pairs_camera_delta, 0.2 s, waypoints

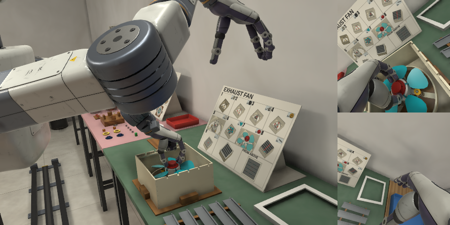R 160 -129 668, 8 95 29, 98 -13 14, 96, tips 15 -12 123, 21 106 124, 4 106 125, -13 107 122, -28 104 102. L 13 165 989, 9 96 28, -89 20 -41, 33, tips 15 -23 124, 24 -71 125, 6 -71 125, -10 -40 66, -21 -39 60. Base. Camera 1346, -8 -95 -29

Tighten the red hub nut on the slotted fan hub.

R: position x=+0 y=+0 z=+0 rotation rx=+0.1 ry=+0.0 rz=+0.0 thumb thumb_x=+0 thumb_y=+0 thumb_z=+0 | L: position x=-2 y=+1 z=+0 rotation rx=-1.2 ry=-20.6 rz=-6.0 grip=+1 thumb thumb_x=+0 thumb_y=+0 thumb_z=+0 index index_x=+0 index_y=-1 index_z=+0 middle middle_x=+0 middle_y=+0 middle_z=+0 ring ring_x=+0 ring_y=+0 ring_z=-1 little little_x=+0 little_y=+0 little_z=+0 | base forward=+0 left=+0 turn_left=+0.0
